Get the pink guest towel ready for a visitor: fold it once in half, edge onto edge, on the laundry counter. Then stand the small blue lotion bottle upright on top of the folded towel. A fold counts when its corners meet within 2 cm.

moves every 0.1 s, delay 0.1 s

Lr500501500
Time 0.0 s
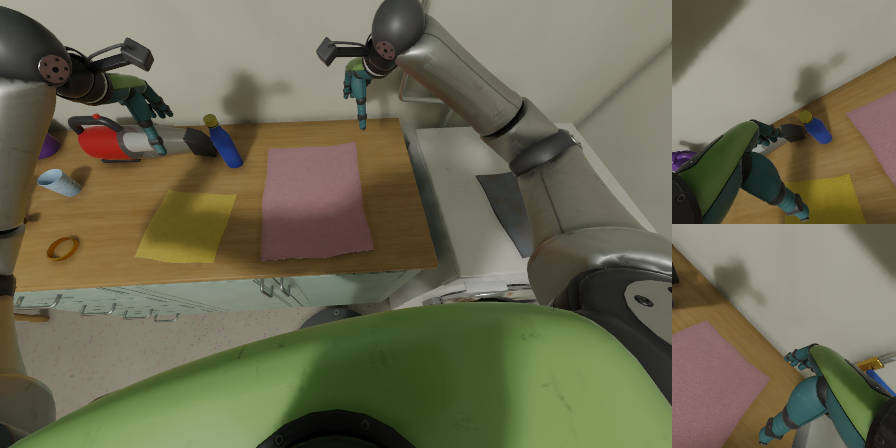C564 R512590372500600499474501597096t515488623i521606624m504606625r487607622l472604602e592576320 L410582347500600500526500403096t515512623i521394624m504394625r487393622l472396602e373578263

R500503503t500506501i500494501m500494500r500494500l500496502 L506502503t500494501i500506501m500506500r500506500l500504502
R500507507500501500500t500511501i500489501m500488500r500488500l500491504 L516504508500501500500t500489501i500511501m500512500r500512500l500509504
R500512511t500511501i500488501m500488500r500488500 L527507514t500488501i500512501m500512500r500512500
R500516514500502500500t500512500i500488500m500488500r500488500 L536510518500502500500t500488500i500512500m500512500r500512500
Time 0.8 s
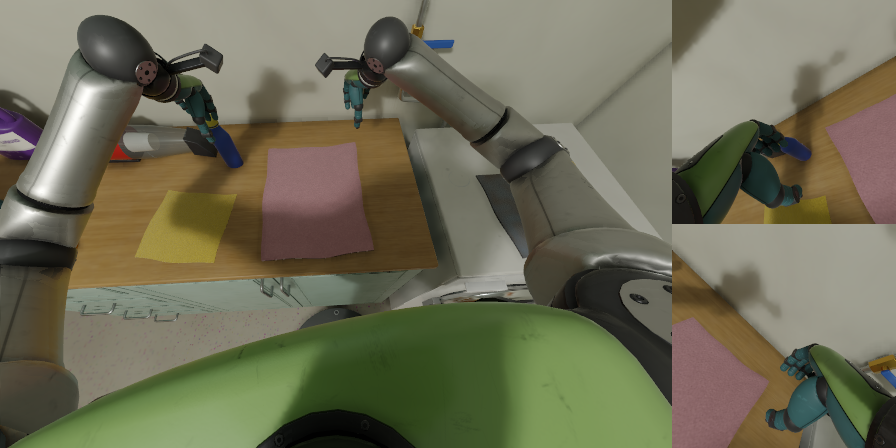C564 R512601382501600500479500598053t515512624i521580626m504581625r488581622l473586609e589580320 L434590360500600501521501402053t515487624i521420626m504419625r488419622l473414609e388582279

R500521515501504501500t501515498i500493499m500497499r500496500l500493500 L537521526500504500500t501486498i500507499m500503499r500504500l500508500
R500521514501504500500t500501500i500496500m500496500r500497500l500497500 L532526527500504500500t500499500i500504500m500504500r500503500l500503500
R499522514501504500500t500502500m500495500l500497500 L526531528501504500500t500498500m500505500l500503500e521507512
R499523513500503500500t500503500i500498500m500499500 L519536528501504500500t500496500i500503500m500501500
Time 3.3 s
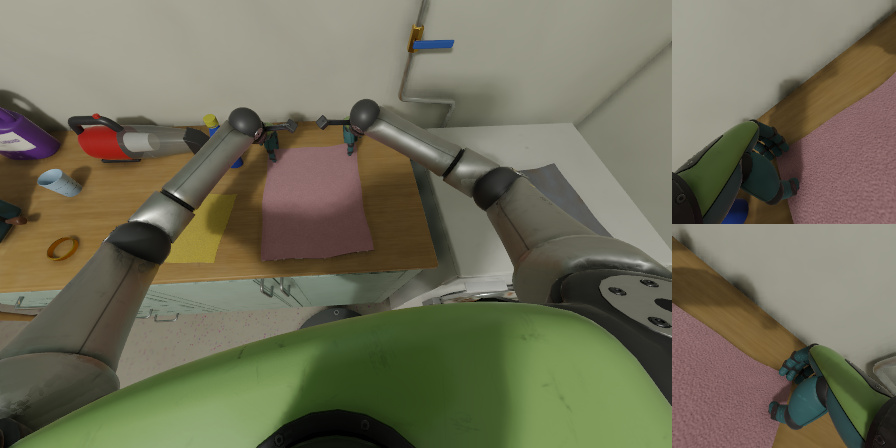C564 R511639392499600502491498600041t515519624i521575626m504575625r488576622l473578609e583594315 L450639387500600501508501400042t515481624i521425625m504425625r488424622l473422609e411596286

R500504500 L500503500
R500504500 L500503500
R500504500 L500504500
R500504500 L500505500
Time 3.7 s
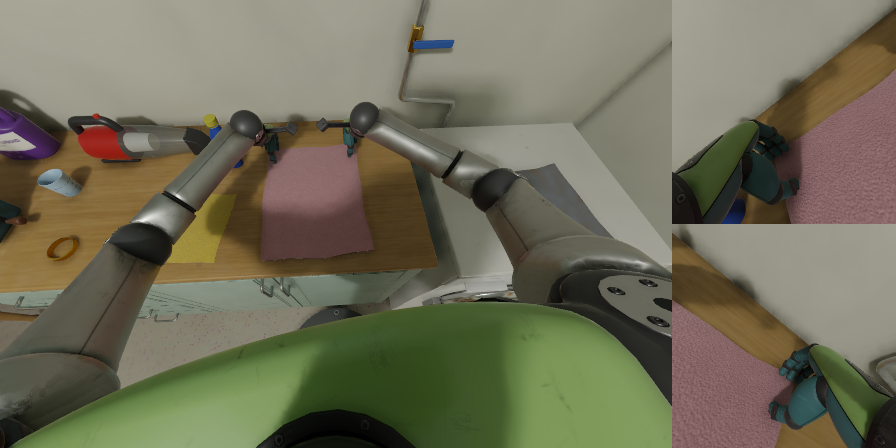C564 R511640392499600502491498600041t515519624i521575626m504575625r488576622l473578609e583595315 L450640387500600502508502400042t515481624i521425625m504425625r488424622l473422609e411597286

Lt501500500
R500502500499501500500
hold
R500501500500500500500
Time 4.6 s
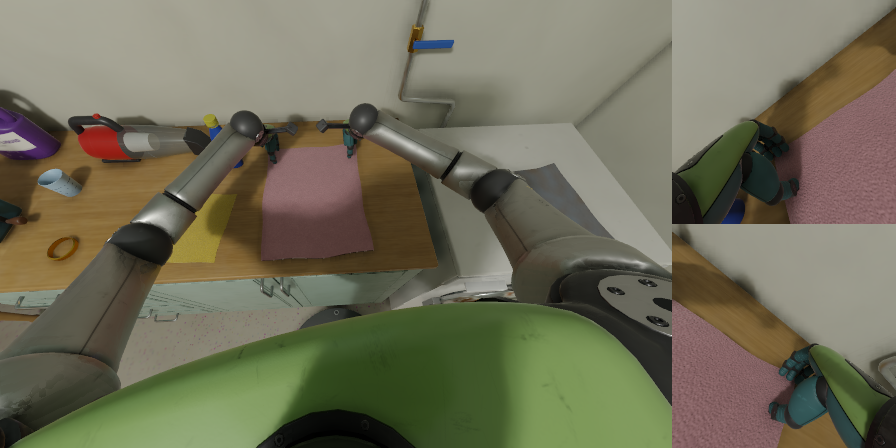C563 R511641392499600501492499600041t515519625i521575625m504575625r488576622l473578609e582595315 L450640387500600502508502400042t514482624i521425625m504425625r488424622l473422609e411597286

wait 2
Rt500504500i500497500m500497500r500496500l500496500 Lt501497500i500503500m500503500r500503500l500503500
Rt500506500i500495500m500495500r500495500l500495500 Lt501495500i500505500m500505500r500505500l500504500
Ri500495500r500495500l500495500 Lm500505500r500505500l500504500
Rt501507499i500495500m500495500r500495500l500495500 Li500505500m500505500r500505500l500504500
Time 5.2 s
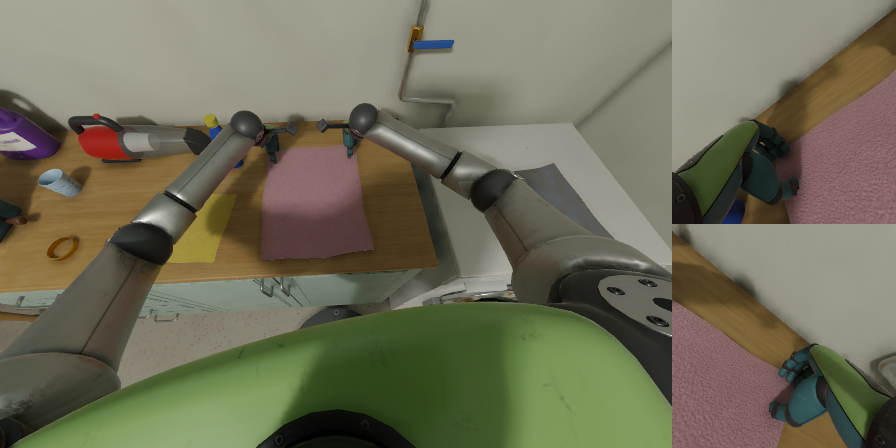C563 R511641392499600501492499600036t514520625i521571625m504572625r488572622l473574609e582595315 L450640387500600502508502400038t514481624i521428625m504429625r488428622l473425609e411597286

Rt501507499i500495500m500495500r500495500l500495500 Lt501495500i500505500m500505500r500505500l500505500
Ri500495500m500495500r500495500l500495500 Li500505500m500505500r500505500l500505500
R501504500t500505500i500494500m500495500r500495500l500495500 Lt501495500i500505500m500505500r500505500l500505500
Rt500504500i500494500m500495500r500495500l500495500 Lt501494500i500505500m500505500r500505500l500505500
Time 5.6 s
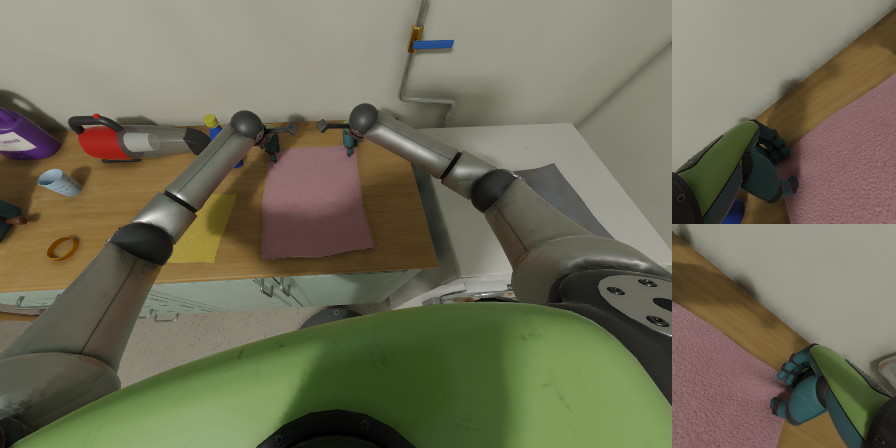C563 R511641392499600501492499600025t515525624i521565626m504565625r488565622l472567609e582595315 L450640387500600502508502400029t515479625i521434626m504435625r488435622l472432609e411597286

Rt500505500i500494500m500495500r500495500l500495500 Li500506500m500505500r500505500l500505500
Rt500506500i500494500m500495500r500494500l500495500 Lt500493500i500506500m500505500r500505500l500505500
Rt500506500i500493500m500495500r500494500l500495500 Lt500493500i500506500m500505500r500505500l500505500
Rt500506499i500493499m500495500r500494500l500495500 Lt500493500i500506500m500505500r500505500l500506500
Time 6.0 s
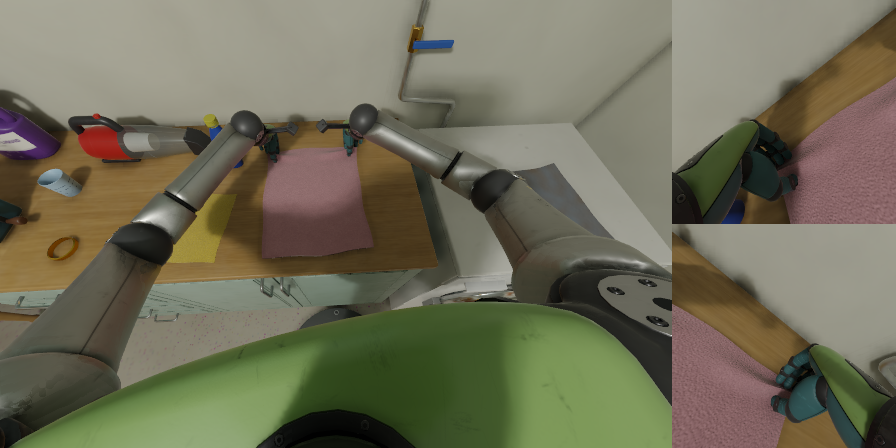C563 R511641392499600501492499600015t515529625i521559626m504559625r488558622l472560609e582595315 L450640387500600502508502400019t514474625i521441626m504441625r488441622l472438609e411597286

Rt500507499i500492499m500495500r500494500l500495500 Lt501492500i500507500m500505500r500505500l500506500
Rt500506500i500493499m500495500r500494500l500495500 Lt501492499i500507499m500505500r500505500l500506500
Rt500505500m500495500r500494500l500495500 Lt501491499i500508499m500505500r500506500l500506500
Rt500501500i500494499m500495500r500495499l501495500 Lt500492499i500507499m500505500r500506500l500506500
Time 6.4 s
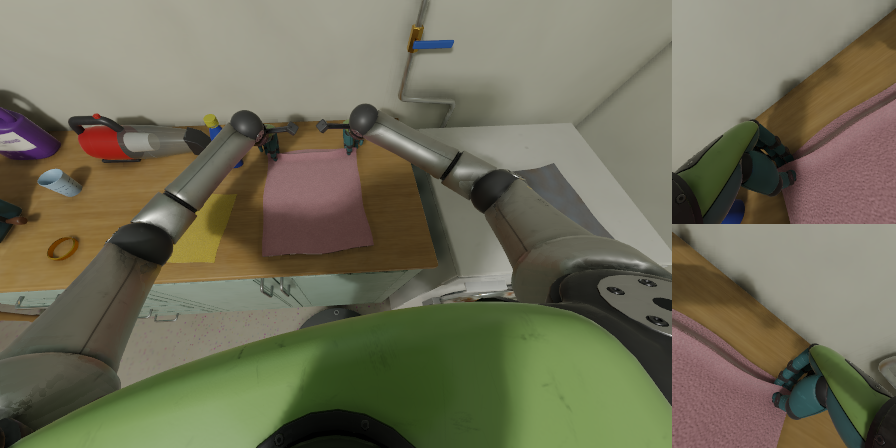C563 R511641392499600501492498600005t515533625i521552626m504554625r487551622l472555609e582595315 L450640387500600502508502400007t515469625i521447626m504447625r488447622l472445610e411597286

Rm500494500l501495500 Lt500497500m500505500r500505500l501505500
Rm500494499 Lt501490497i500505498m500502499
Rt501513497i499495498m500497498r500499500 Lt503476492i499512496m500506497
Rt502526491i498489495m501495496 Lt504464485i498517492m501508495
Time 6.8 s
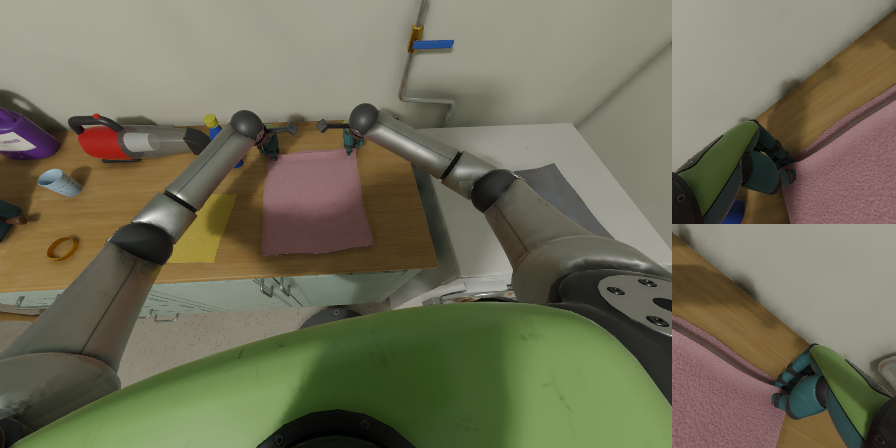C563 R511641392499600502492498600003t515531625i521550625m504550626r487547621l473549609e582595315 L450640387500600502508502400003t515468625i521451625m504451625r487452622l473451610e411597286

Rt504537484i498483492m501492495 Lt505462482i497518491m501509495
Rt504537483i498481491m501491495 Li497519491
R501502500i499481491 L498503498
R501493495m500490495 L499494494t504464483
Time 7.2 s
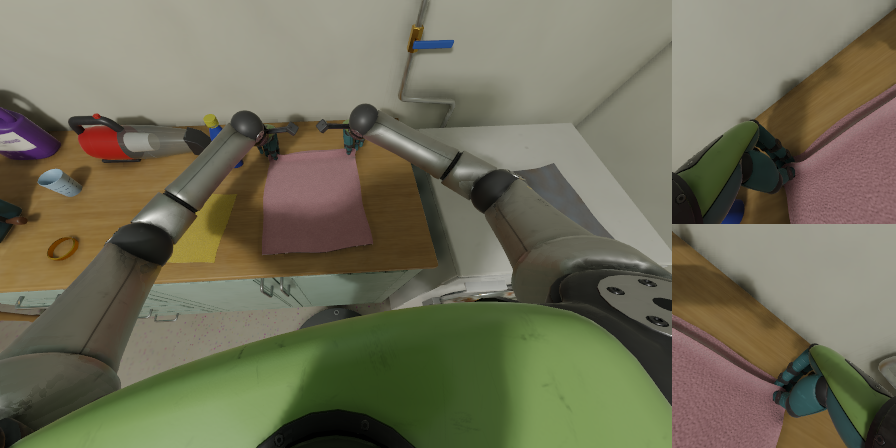C563 R511641391499600501492499600000t515535625i522550626m505551626r487547621l473549609e583595315 L450640387500600502508502400000t515465625i521450625m505451625r487453622l473451610e411597286

R501482489i497480491 L500483488
R502471480t504536483 L501471480i498520490
R503467474i497478490m501490495 L502467474m500509495
R503469473t504536482 L502469473
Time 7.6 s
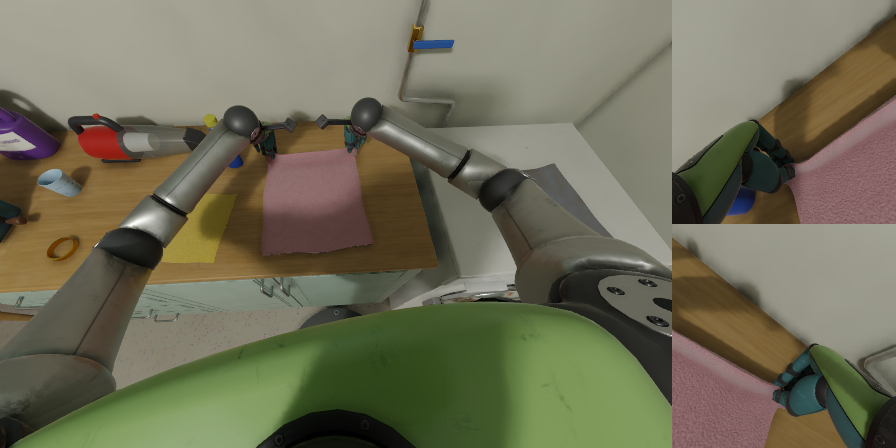C564 R511632385499600502492498600000t516536625i522551626m503549625r487547621l473549609e586594314 L450631380500600502509502400000t515465625i521450626m505451625r487453622l473451610e407597284

R503475476 L502475476
R502485486m503492496 L501486486
L500495495
Rt504537482
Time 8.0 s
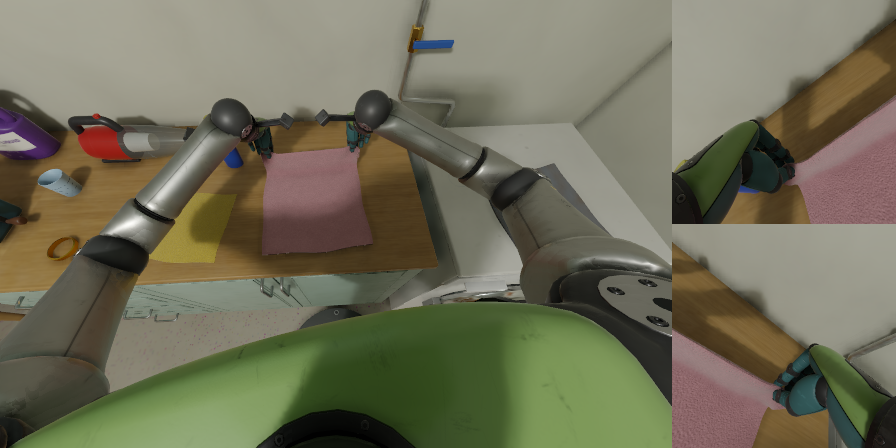C564 R512624377499600502492498600000t516536625i522551626m504548625r487547621l473549609e590592313 L451623372500600502509502400000t515464625i521450626m504451625r487453622l473451610e402596281

Rm500491495
R500500500
hold
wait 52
R501489490 L501489490
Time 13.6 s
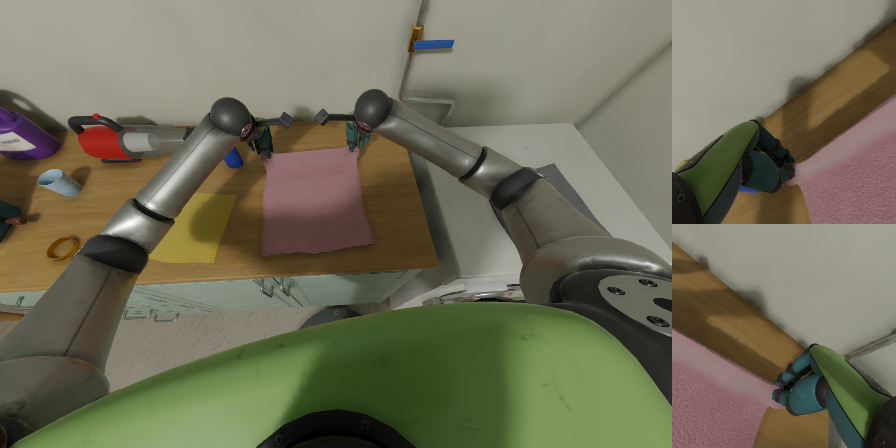C564 R512624377499600501492499600000t516536625i522551626m505549625r487547621l473549609e590592313 L451623372500600502509502400000t515464625i521450626m504451625r487453622l473451610e402596281

R502479480501500500500e509492500 L501478479501500500500
R503473473504500500500 L501473473504500500500e483496490
R502473470508500500500 L502473470508500500500
R503478466511500501500 L502476465511500501500
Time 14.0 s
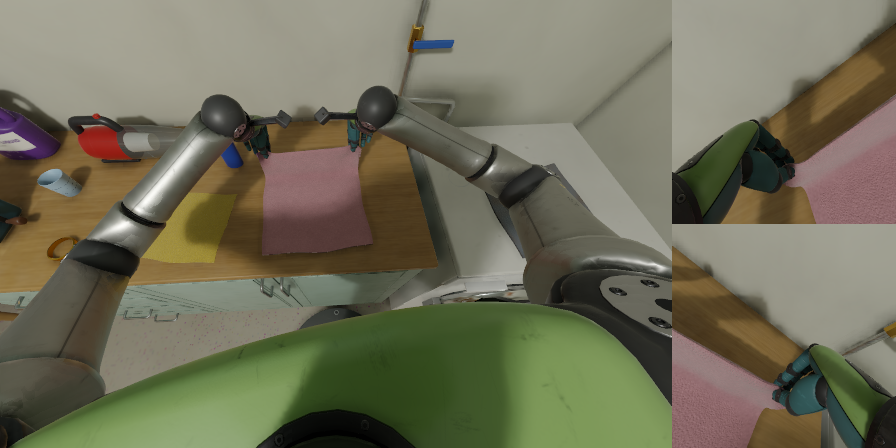C564 R513615368499600506492494599000t516536625i522551626m505549625r487547621l473549609e595589312 L451614364500600506509506401000t515464625i521450626m504451625r487453622l473451610e396595277

R503485462513499501500 L502483461513500502500
R504498461514499500500 L502496460514500502500
R504510461515500501500 L502508460515500501500
R503519463516500501500e514515478 L502519462515500501500
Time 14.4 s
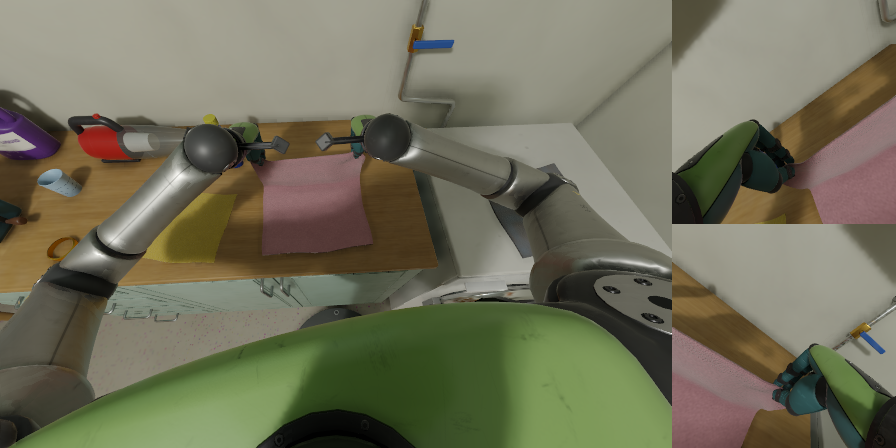C564 R514610353497597526491474596000t516537625i522552626m505549626r487547621l473549609e601593305 L452608348498596527509527404000t515464624i521449626m504451625r487453622l473451610e388600263

R503526466516500501500e513516476 L503527464516499502500e488518454
R503530469515500501500 L502531467515499502500
R504530470513499501500 L502530469513500501500
R503530470511499500500 L502531469511500501500
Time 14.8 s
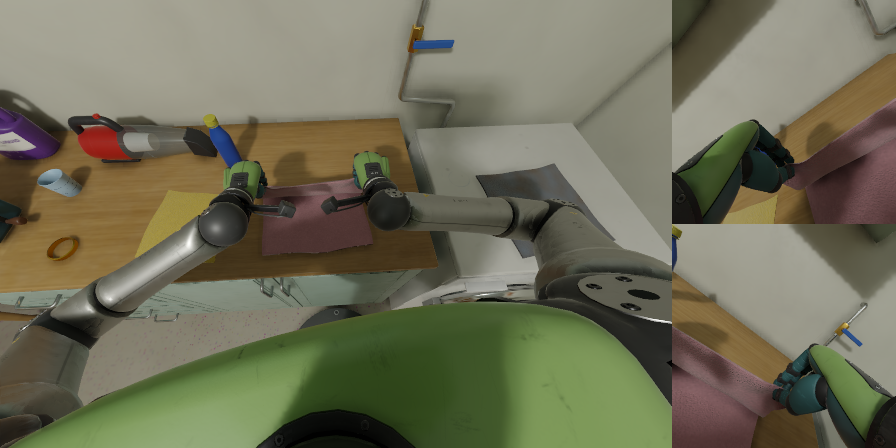C564 R515619341496589545492454589000t517537625i522552626m505549626r487547621l473549609e605599297 L453618335495589545509546411000t515464624i521449626m504450625r487453622l473451610e385606249

R503529471509500500500 L502530470509500501500
R502526474505500500500e502512483 L502527473
R502522477502500500500e501508488 L502524475502500500500
R502516483 L501517481
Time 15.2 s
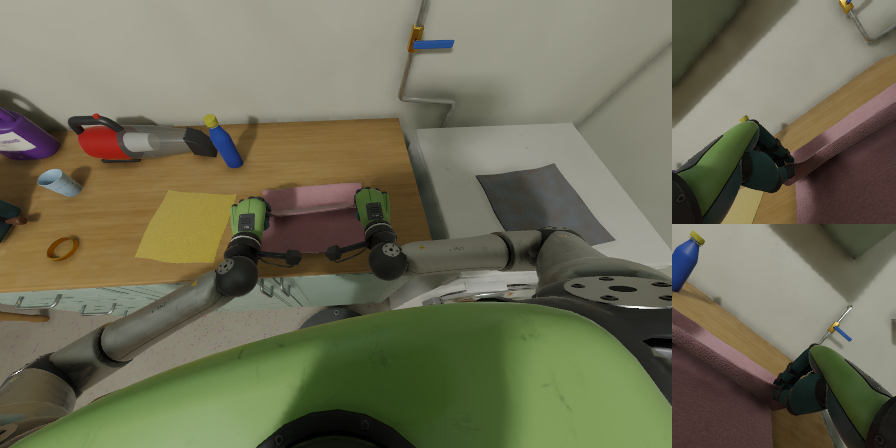C564 R516631329494582557492443582000t517537625i522552626m505550626r487547621l473549609e607605287 L454629323495582556508557418000t515463624i521449626m504450626r487453622l473451610e384611232

R502511487 L500512485
R501505493 L500506492
hold
hold
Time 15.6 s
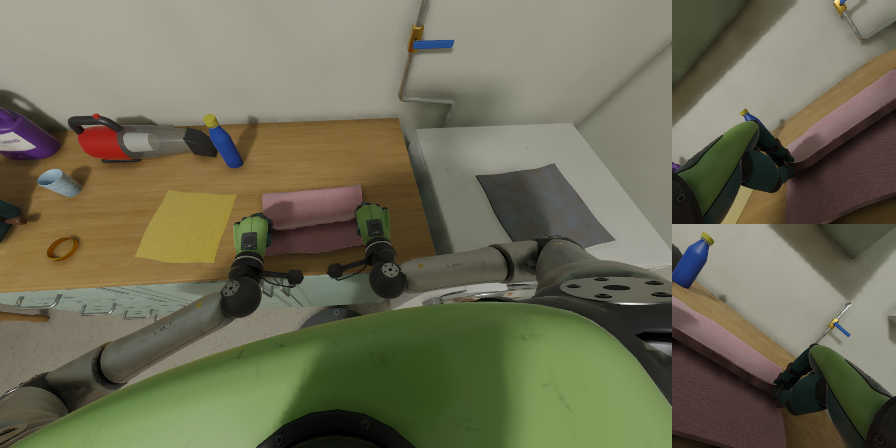C564 R517636323494582557492443582000t517537625i522552626m505550626r487547621l473549609e607607284 L455635316495582557508557419000t515463624i521449626m504450626r487453622l473451610e384611226

hold
R502500500 L500499500
R503499499 L501499500
R504500499 L502500499
R504501500 L501501499e499499503
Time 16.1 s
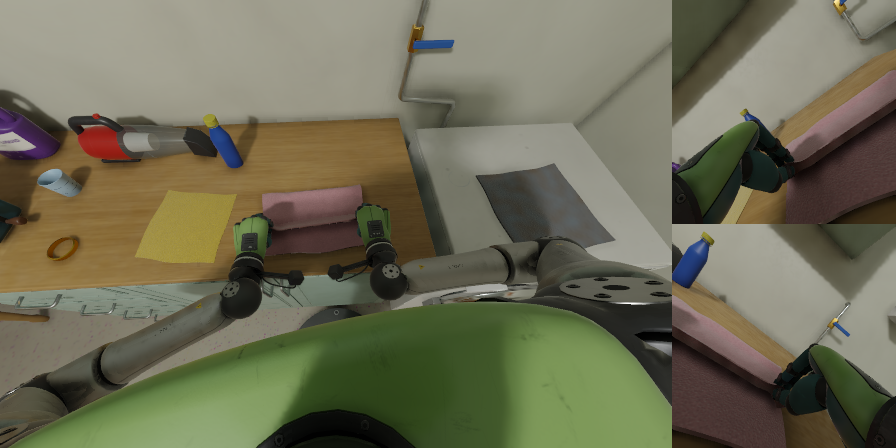C564 R517636322494582557492443582000t517537625i522552626m505550626r487547621l473549609e608607283 L455634316495582557508557418000t515463624i521449626m504450626r487453622l473451610e384611226

R502501500
L499501501
hold
hold
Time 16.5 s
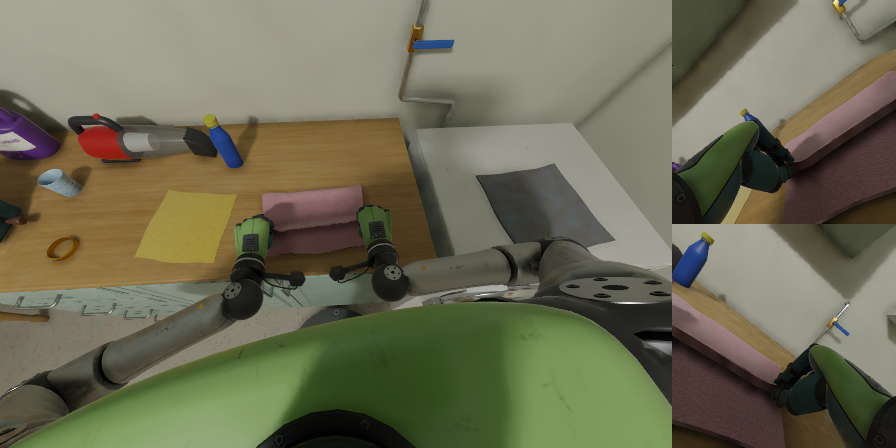C564 R518636322494582557492443582000t517537625i522552626m505550626r487547621l473549609e609607283 L456635316495582557508557419000t515463624i521449626m504450626r487453622l473451610e384611226

Rt503535483r500501500 L500500501499500501500t504467484i498521490
R501499501498500500500t501521491i498490496m499500498r499510502l497508502 L500499501498500501500t503479491i499509496m500500498r499491501l498493502
R501499502497500499500t499493500i499513501m499517501r498524503l496523503 L499499501497500500500t501505499i500486501m499482501r499477502l496476502
R501498502496500499500t498474500i500529499m499533500r498533501l499532501 L499499501496500500500t500526501i500469500m500472501r500470501l499466500
R500498502495500499500t499469500i499531498m500531500r500527499l502524499 L499499501495500500500t500532501i500469499m500469500r500473499
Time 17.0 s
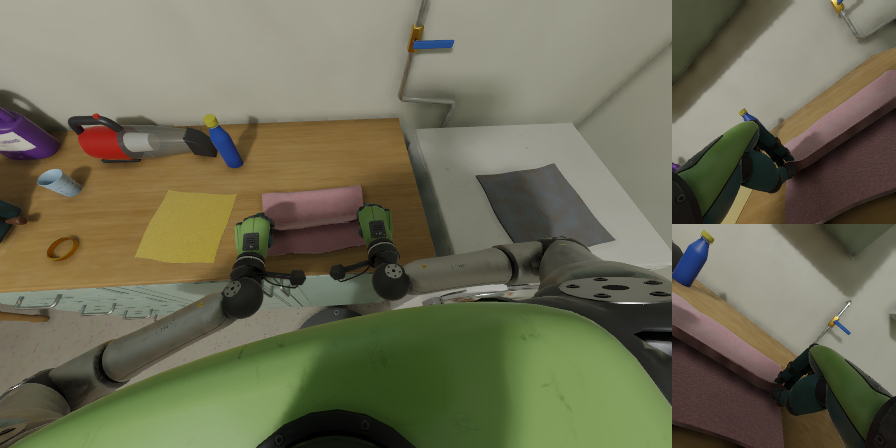C564 R518636322495584554491445583008t516536624i521558627m504559626r486563624l469564612e609606283 L456634316495584555508555417008t516464623i521442626m504440626r486437624l469435612e384611228

R500498502493500499500i499520498m500517498r502514498l502513498 L500498502493500499500t499523500i500480498m500481499r501485498l502487498
R499499504489500499500t500491499m500506499r502506498l502508498 L499499504488500499500t500508499i500493499m500492499r501492498l502494498
R499501506485500499500i500501500 L499501505484500499500
R500502507483500498500 L500502506483500498500
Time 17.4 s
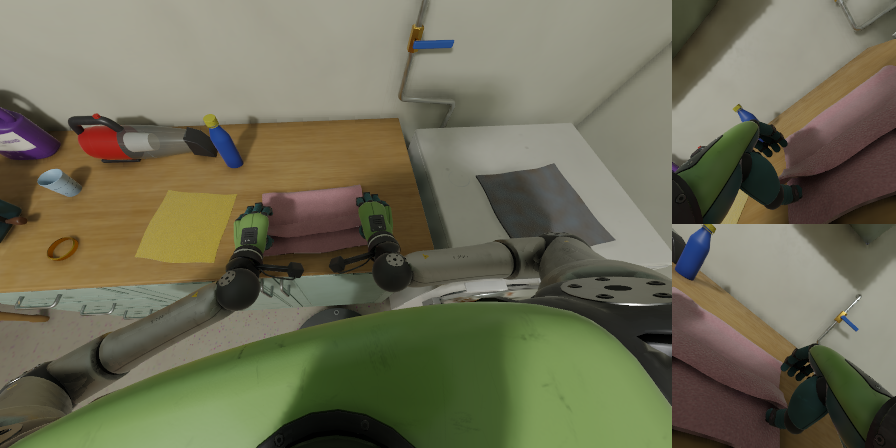C564 R518636323496590543491457590060t515509624i520584625m504584625r487584622l472585610e608605286 L455634316496591542509543410061t515491624i521416625m504415626r488416622l472415609e384610233

R500502506482500498500t500501500e497491515 L500502506483500498500
R499501506483500498500 L500502506483500499500
R499501506484500498500 L499502506483500499500
R499502506483500499500 L499502506483500499500e503495524
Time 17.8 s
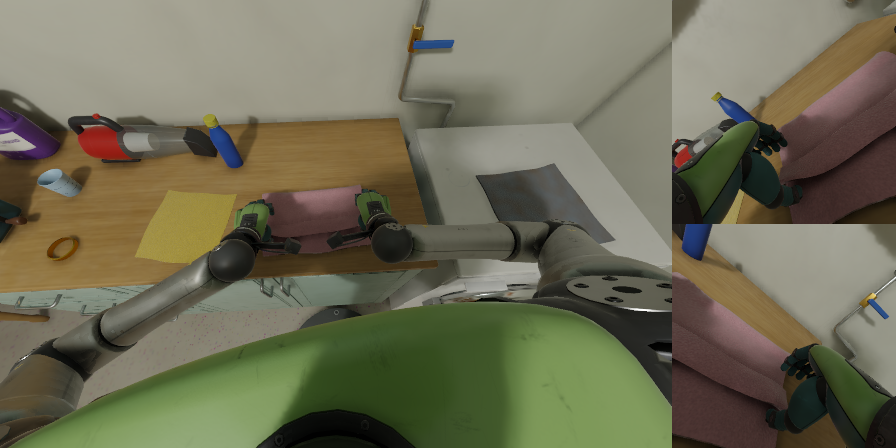C564 R518637324499598518490482598060t515509624i521585625m504584625r487585621l472587609e607602292 L455636318498598518510518402061t515491624i521415625m504415626r488415621l472413609e386610243

R499502505483500499500 L500502505484500499500
R499500501487500499500 L501501501490500499500
R500498495491500499500 L501500494495500499500
R501497489491500499500 L501499487
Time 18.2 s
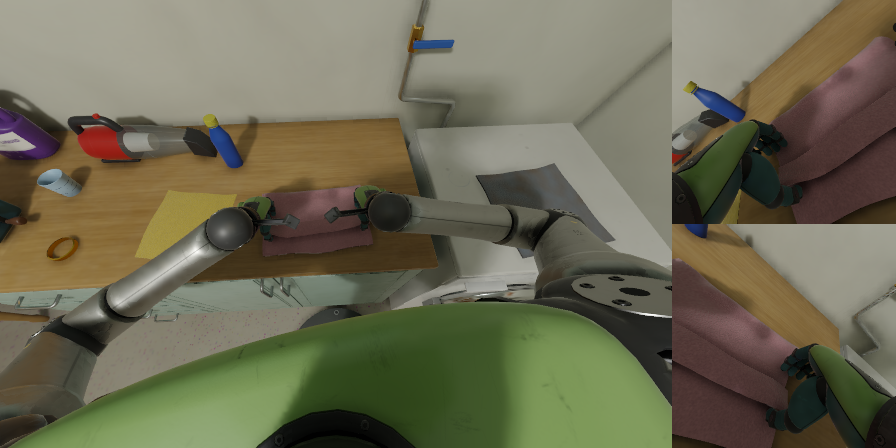C564 R518637325500600497490503599060t515509624i521585625m504584625r487585621l472587609e605600295 L455637318499600499510499400061t515491624i521415625m504415626r488415621l472413609e387609248

R502496485488500499500 L501499483498500500500
R502496482485500498500 L502499479497500500500
R502496480485500498500 L502499477496500499500
R502496479486500498500e498498504 L502499475
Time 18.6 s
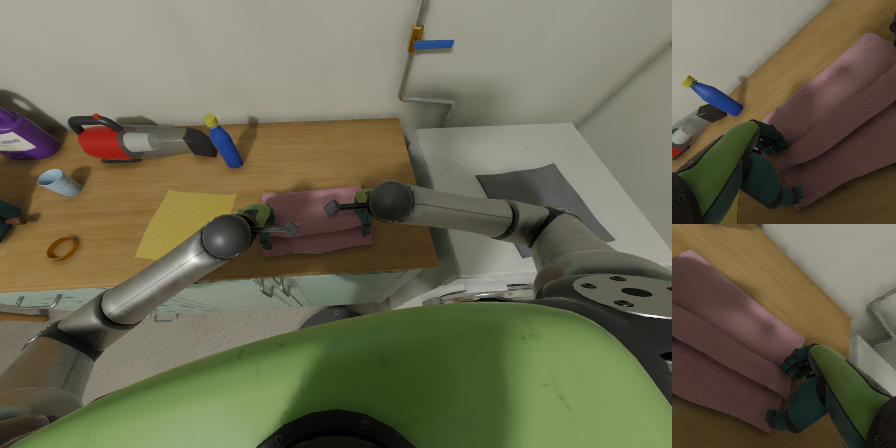C564 R518636317502598478490522597060t515509624i521585625m504584625r487585621l472587609e604600296 L456636310500600495510495401061t515491624i521415625m504415626r488415621l472413609e386609245

R502495478487500499500 L503498475497500500500
R503495477489500499500 L503496474
R503493479492499499500 L502493477498500500500
R505487495498497500500 L496487492e495494503
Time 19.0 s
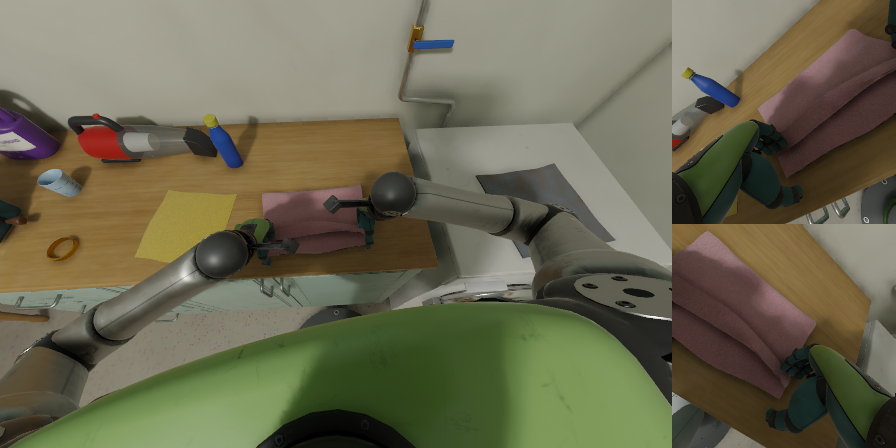C564 R520634308504593463491537592060t515509624i521585625m504584625r487585621l472587609e604600297 L457635300501600492510492401061t515491624i521415625m504415625r488415621l472413609e385609242

R508482512503495501500 L490481510e493489512
R512479521507492502500 L485473523500500500500
R516479522509491503500 L483469528501499500500
R520481522511489504500 L482467532
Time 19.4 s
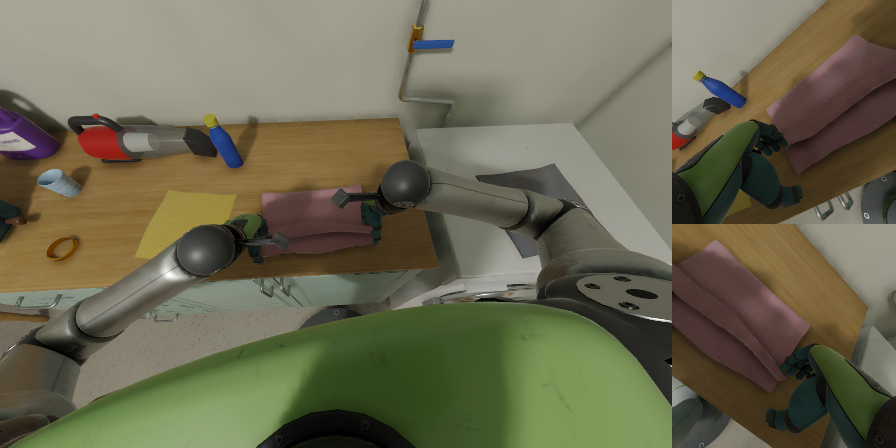C564 R524625312505594468482533593060t515509624i521585625m504584625r487585621l472587609e611592297 L452625304501600492510492401061t515491624i521415625m504415625r488415621l472413609e382604247

R522483521512488504500 L483468535501499501500
R524485521512488503500 L483469536502499501500
R526487521511489503500 L482469536502498500500
R527488521511489504500 L482469536502498500500
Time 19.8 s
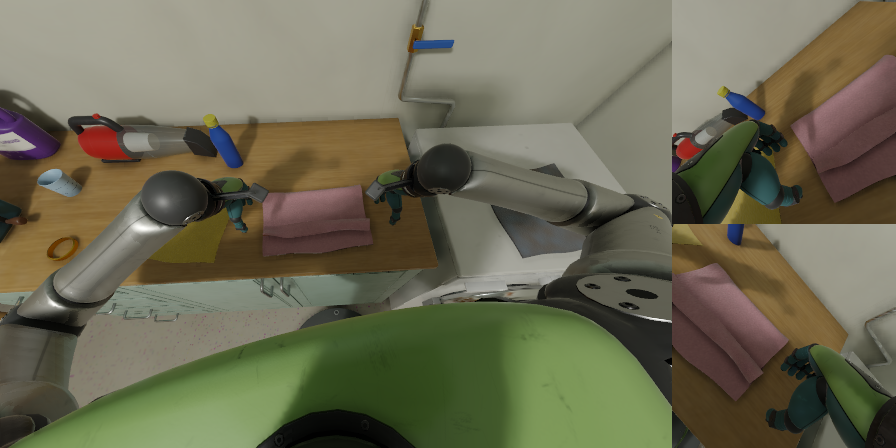C564 R534618322505599485464516592060t515509624i521585625m504584625r488585621l472587609e626578287 L445611319500600494512494401061t515491624i521415625m504415625r488415621l472413609e382598257

R526488520510490504500 L483469536502498500500
R525488520508492503500 L483470538503498501500
R523489519505494502500 L483473538
R519491516503497501500 L482477539502499500500e501482519
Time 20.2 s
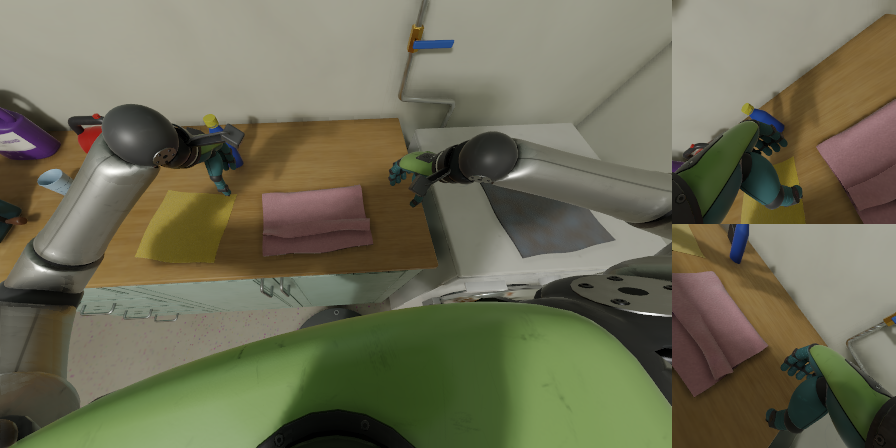C564 R543614330502600498452503588060t515509624i521585625m504584625r488585621l472587609e635564278 L438600333500600496514496401061t515491624i521415625m504415625r488415621l472413609e383592264

R515493513 L480479542502498500500
R508496507 L479485543502498501500
L480490545
L480495543502499500500
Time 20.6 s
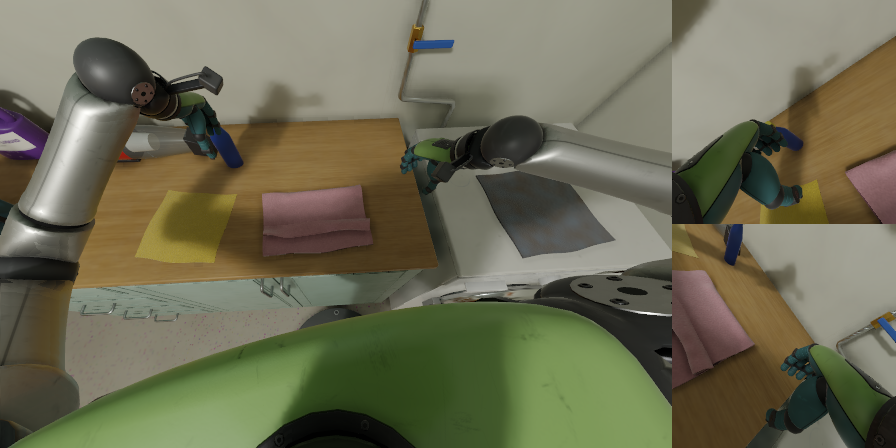C564 R550611335501600500450500586060t515509624i521585625m504584625r488585621l472587609e637557274 L429590353500600498517498401061t515491624i521415625m504415625r488415621l472413609e385584275

L480499543
L483502537
L486503531
L488503524
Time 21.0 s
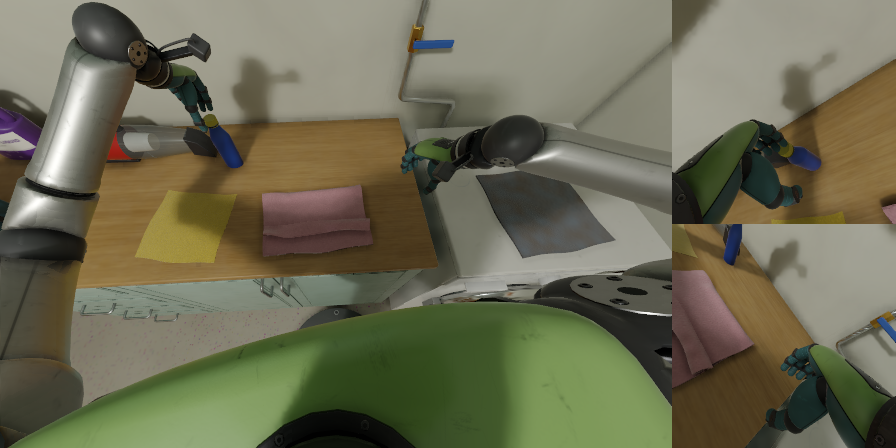C564 R550611335501600500450500586060t515509624i521585625m504584625r488585621l472587609e637557274 L422589369500600499517499401061t515491624i521415625m504415625r488415621l472413609e388581280

L492503517
L496502509
hold
hold
